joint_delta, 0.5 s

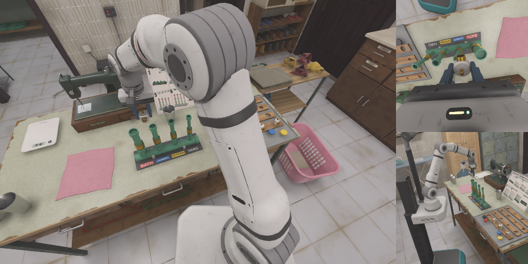R joints -42 26 93 0 60 27, 468 370 317, 0 -1 -100, -27 96 -1, 39. Torso joints 580. Camera -1 151 805, 62 1 -78, 1 -100 0

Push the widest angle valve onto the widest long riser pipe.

R448571445504483493490
